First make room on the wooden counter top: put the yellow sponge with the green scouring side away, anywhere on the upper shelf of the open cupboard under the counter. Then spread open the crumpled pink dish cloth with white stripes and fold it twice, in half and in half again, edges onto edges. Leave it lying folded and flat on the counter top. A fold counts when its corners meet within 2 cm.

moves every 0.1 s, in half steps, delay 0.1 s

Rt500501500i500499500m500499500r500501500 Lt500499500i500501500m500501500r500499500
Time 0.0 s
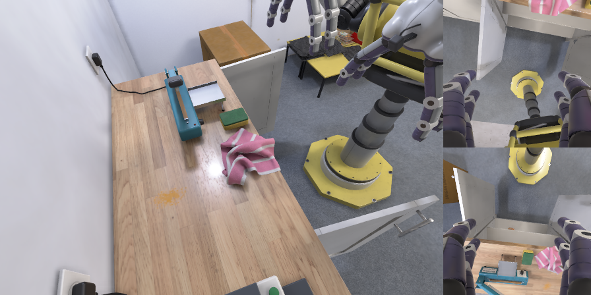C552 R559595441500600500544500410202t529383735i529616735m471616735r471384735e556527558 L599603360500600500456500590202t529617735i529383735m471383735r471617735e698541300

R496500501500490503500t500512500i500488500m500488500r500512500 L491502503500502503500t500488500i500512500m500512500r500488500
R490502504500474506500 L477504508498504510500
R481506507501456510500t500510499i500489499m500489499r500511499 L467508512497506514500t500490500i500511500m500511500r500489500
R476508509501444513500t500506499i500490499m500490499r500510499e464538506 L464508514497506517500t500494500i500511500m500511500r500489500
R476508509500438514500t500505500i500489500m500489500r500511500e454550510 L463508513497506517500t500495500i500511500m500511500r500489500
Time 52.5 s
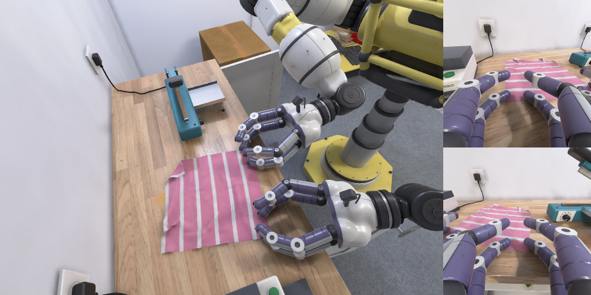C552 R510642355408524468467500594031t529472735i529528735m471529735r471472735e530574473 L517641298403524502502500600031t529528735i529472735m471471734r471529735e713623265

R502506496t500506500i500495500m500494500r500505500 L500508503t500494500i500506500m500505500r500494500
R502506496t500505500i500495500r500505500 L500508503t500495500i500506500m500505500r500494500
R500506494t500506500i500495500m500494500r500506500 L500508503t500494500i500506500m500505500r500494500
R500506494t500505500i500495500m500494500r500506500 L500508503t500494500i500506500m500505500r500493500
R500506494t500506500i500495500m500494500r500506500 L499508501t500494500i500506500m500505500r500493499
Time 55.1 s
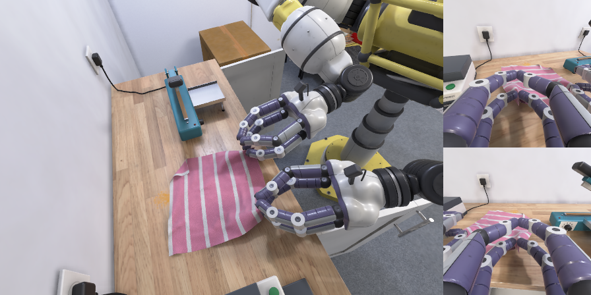C552 R511630352411528465464500593000t529494735i529512736m471511735r471486736e531567478 L518630303404527501501500600000t529508735i529490736m471491735r471515736e711612266

hold
hold
hold
R507482504501498499500 L508482506501500499500
R514462509503498497500 L519462512500498497500
R522442515502498496500 L531442518499498496500
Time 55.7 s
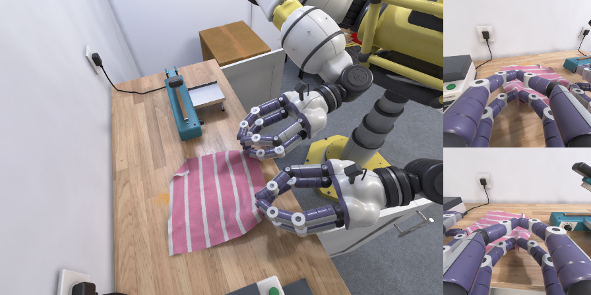C552 R511629352411528464463500593000t529494735i529512736m471511735r471486736e531567479 L519629304404528501501500600000t529508735i529490736m471491735r471515736e712611266

R525438518502496493500 L535436519500498494500e516438502
R522436518 L533438518500498492500
R525434518502498496500 L533434524499498493500
R528434518503498494500e512460530 L536434524500498492500
R528432521503498494500e513458534 L539430524502498493500
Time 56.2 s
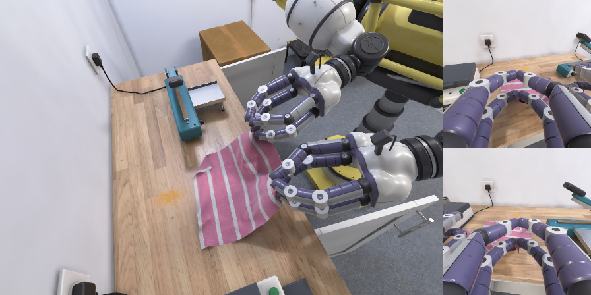C552 R518613356413532462460500592000t529494735i529512736m471511735r471486736e533558487 L528613309405531498498500600000t529508735i529490736m471491735r471515736e716598266

R532430522503498494500 L540428525500498494500
R535430522503498494500 L542430527500500492500
R536432524503498494500 L542430527500500492500e519438512
R536430527503498494500 L544428530500500492500e522440512
R539428527503498494500 L547428533499498493500e521442513
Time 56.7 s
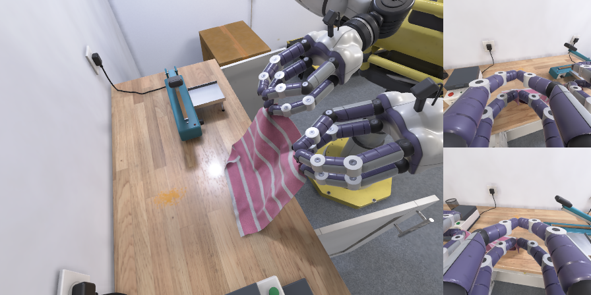C552 R526595362416537460457500590000t529494735i529512736m471511735r471486736e536548495 L539595315407536497497500600000t529508735i529490736m471491735r471515736e722584268

R540430525503500494500 L544430530500498492500e517446515
R537430525503500494500 L544430530500500492500e515448516
R537432525502500496500 L544432530500500492500e517452515
R529446522502500496500 L535444525500500494500e512460513
R519462515 L524462516500500494500
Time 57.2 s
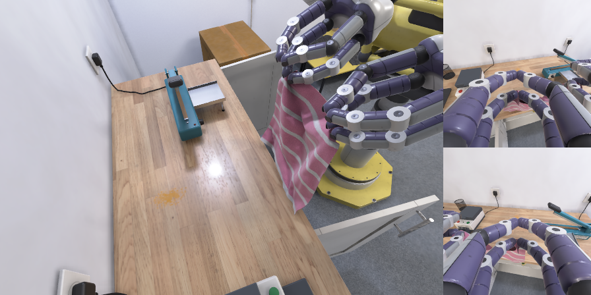C552 R537576369419542460455500589000t529494735i529512736m471511735r471486736e541539502 L551577323409542496496500600000t529508735i529490736m471491735r471515736e727571271

R508480506 L510482507
R503494500 L503494503
R499502499500500500500 L499500501
hold
R500500500
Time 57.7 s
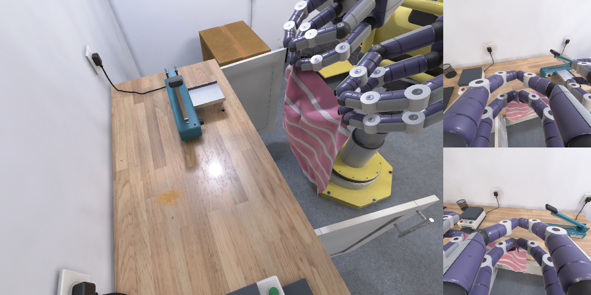C552 R540571371420544460455500589000t529494735i529512736m471511735r471486736e543537503 L554572325410544496496500600000t529508735i529490736m471491735r471515736e728567272

hold
hold
L500498500
hold
hold
